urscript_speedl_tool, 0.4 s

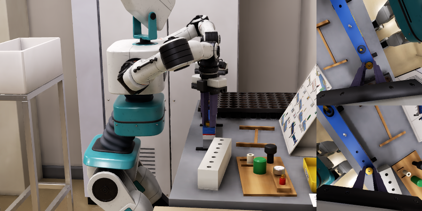R 168 509 1689, 0 100 0, 65 0 -76, 25. L 208 510 1991, 0 100 0, -91 0 42, 27. Base. Camera 615, -1 25 97, 100 3 0

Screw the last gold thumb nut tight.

speedl(in_tool([0.000, 0.000, 0.000, 0.00, 0.00, 2.12]), a=5) # right
rq_move(255) # right
speedl(in_tool([0.000, 0.000, 0.000, -0.02, 0.00, 2.12]), a=5) # left
rq_move(255) # left
set_base([0.000, 0.000, 0.000])
